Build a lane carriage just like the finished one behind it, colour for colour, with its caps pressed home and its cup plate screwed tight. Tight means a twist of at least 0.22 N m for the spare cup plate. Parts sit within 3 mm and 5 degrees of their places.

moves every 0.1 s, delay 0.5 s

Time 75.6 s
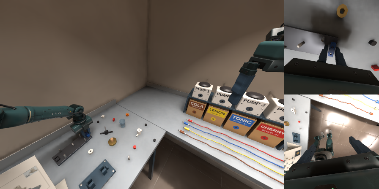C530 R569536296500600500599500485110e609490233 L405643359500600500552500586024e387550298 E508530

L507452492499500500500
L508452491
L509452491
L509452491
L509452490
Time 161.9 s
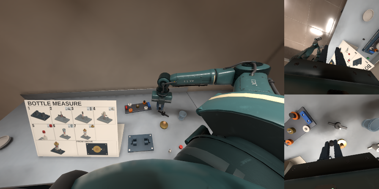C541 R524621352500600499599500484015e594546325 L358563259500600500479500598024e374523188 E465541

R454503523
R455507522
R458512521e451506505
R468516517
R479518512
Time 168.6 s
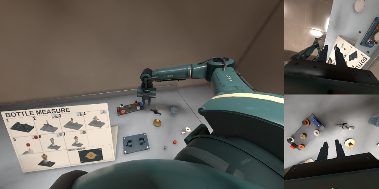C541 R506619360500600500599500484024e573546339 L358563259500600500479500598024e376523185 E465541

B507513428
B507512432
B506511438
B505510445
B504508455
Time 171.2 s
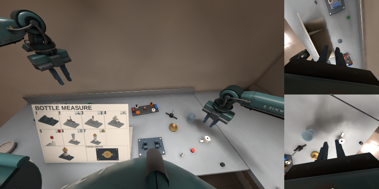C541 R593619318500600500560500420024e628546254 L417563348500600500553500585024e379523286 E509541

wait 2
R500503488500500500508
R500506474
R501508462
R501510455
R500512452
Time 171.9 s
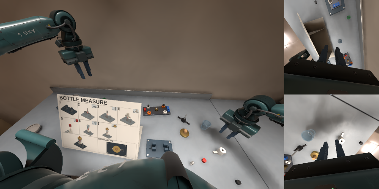C541 R602619308500600500551500414024e630546240 L430563356500600500561500579024e386523298 E515541

R500513452
R501515453
R501518457
R500519467
R500517479
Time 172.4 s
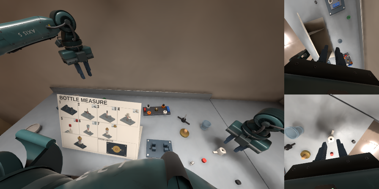C541 R602623292500600500551500414032e632547226 L430563356500600500561500579024e386523298 E515541

R500513489
R500509496
R500506499
R500503500
R500501500
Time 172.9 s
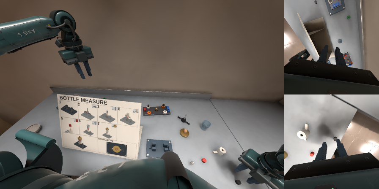C541 R602631270500600500551500414032e631546206 L430563356500600500561500579024e386523298 E515541

hold
hold
hold
hold
R500507500
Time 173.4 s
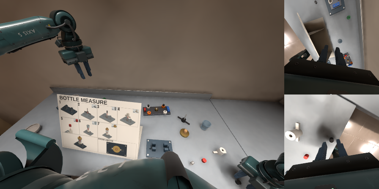C541 R602637266500600500551500414032e631546206 L430563356500600500561500579024e386523298 E515541

R500513500
R500514500
R500512500
R500507500
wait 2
R500500500500500500476
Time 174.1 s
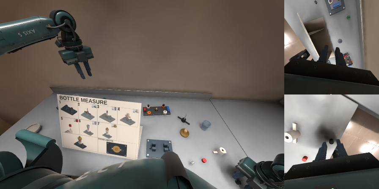C541 R602640266500600500551500414032e631547207 L430563356500600500561500579024e386523298 E515541

hold
hold
hold
hold
hold
hold
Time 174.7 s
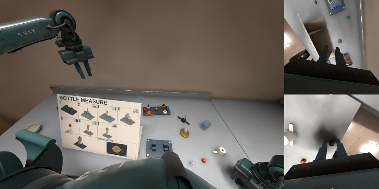C541 R602643266500600500551500414026e631548209 L430563356500600500561500579024e386523298 E515541

hold
R500487500 L490509499500504500508
R498474503 L478519499500509500500
R489471516 L467527501500513500500
R479475531 L461530505500515500500
R474483540500499500500e503503546 L458532508500516500500
R472491543 L458531510500516500500
R471495544 L457531509500516500500
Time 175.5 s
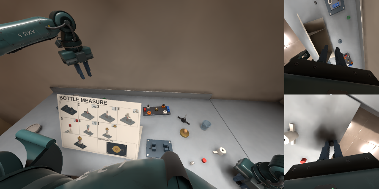C541 R602641266500600500551500414015e631547208 L428564356500600500563500577024e385524297 E515541

R471498544 L458532508500517500500
R471499544 L459533507501517500500
R471499544 L460534504501516500500
R471499543 L462536500500516500500
R471499543 L466539496500517501500
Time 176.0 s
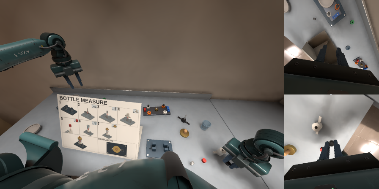C541 R591629282500600500552500415015e632548224 L408581359500600500582500557032e379533291 E515541

R471499544501499500500e474502543 L472542489501517501500
R471499543e471501541 L478544484501516500500
R471498543 L486546482500516500500
R471498544 L492547482500516500500
R472500543 L496541486500514500500
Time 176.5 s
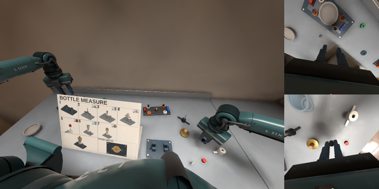C541 R575629306500600499552499415015e624552253 L385600362501600499596500528032e377538289 E515541

R472500543 L499533491501510500500
R472500543501499500500 L500522496501506500500
R472501542 L500513498
R476503535 L500506500
R483504527 L500503500
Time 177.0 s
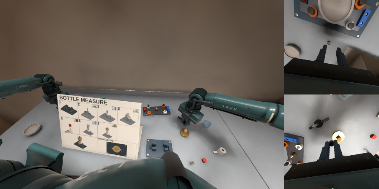C541 R559627331500600499553499415015e607554276 L375625354500600500600500497032e375543285 E515541

R490504517
R495504509
R499503504
R500502502
R500502501
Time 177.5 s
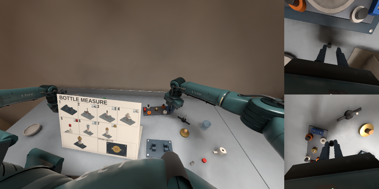C541 R544628353500600499553499415015e582557291 L374636352500600500599500486032e375545286 E515541

R500501500
hold
hold
hold
R498506500
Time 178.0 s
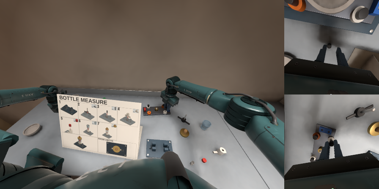C541 R540630359500600500553500415015e574558293 L374636352500600500599500486032e375545286 E515541

R496511500
R496510500
R499505500
R500504499
R500505500
R500506500
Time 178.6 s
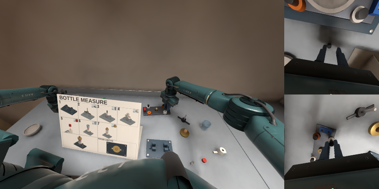C541 R540630359500600500553500415015e574559294 L374636352500600500599500486032e375545286 E515541

R500507500
R501508500
R500509500
R500510500
hold
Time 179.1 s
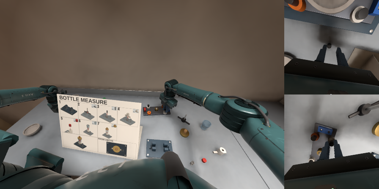C541 R539635359500600500553500415015e572561294 L374636352500600500599500486032e375545286 E515541

hold
R501504499
R501500499
R500499500
hold
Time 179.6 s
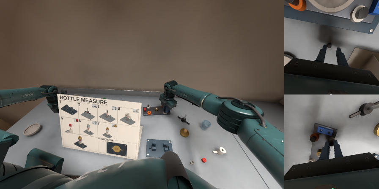C541 R539636360500600500553500415015e571562294 L374636352500600501599500486032e376545287 E515541

hold
hold
hold
hold
L497503500500506500500
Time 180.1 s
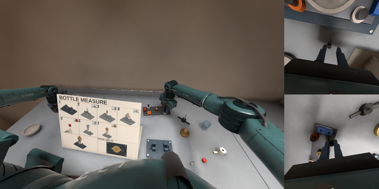C541 R539636359500600500553500415015e571562293 L374636352500600500599500486032e375545286 E515541

L494506499500511500500
L495508499500512499500
L497510500500510500500
L499510500500505500500
L499509499
L499506500500500500500
L500502500
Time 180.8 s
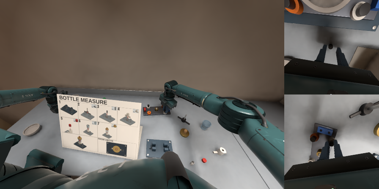C541 R539636359500600500553500415015e571562293 L373638352500600500597500476032e376545287 E515541

hold
R500499500500500500510 L500500500500500500476
R500499500500500500509 L500500500
hold
hold
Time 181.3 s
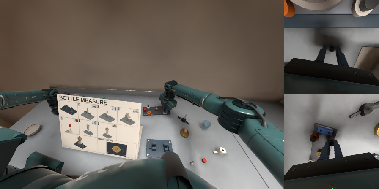C541 R539636359500600500553500415015e571562293 L372643352500600500595500469032e377547289 E515541

hold
hold
hold
hold
R501487499 L500486500500501500500
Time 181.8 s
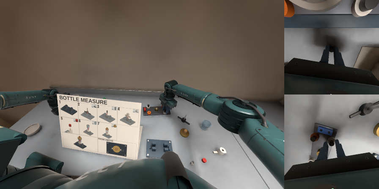C541 R539636359500600500553500415024e571562293 L372643352500600500595500469015e377547289 E515541

R504474499 L501471502500503500500
R518469495 L508461510500509500500
R533473489 L515460519500515500500
R544482487 L526467527499517500500
R548490485 L536478531499517500500
R550494484 L543488528500517500500
R550496484 L548494522500517500500
R550497484 L551497515500517500500
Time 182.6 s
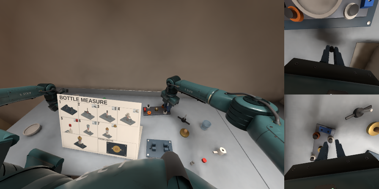C541 R543627358500600500554500416024e578557293 L374632354500600501593500463015e376545286 E515541

R548497485 L553499508500517500500e515495517
R539498488 L554499503501518499500e513493515
R528499491 L554499500500517499500
R514499495 L553500496500517499500
L554499494500517499500
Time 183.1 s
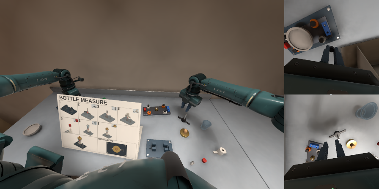C541 R569620349500600501553501415024e601552282 L394620368500600500576500435015e383542298 E515541

R500500500 L554499493500517500500
L554500492500517500500
L553500491500517500500
L553500490499518499500e525498518
L553500491499518499500e529498519
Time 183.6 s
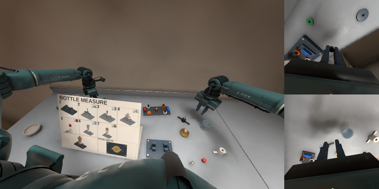C541 R587620344500600501553501415024e611551273 L424620369500600500550500413015e390541307 E515541

L554500491500517500500e531499518
L554501491500517500500e535500518
L553501493500517499500
L553502494500517499500
L553504494500517499500
